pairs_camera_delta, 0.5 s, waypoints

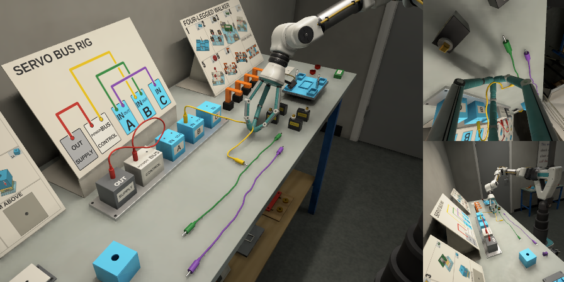R 128 -40 1055, -34 93 11, -6 9 -99, 0, tips 0 -5 199, 6 3 199, -6 3 198. Base. Camera 610, -1 -82 -57

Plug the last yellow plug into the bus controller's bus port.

position x=+0 y=+0 z=+1 rotation rx=+0.1 ry=+0.1 rz=+0.1 grip=-1 thumb thumb_x=+0 thumb_y=+1 thumb_z=-1 index index_x=-2 index_y=-1 index_z=-1 middle middle_x=+3 middle_y=+0 middle_z=-1 | base forward=+0 left=+0 turn_left=+0.0
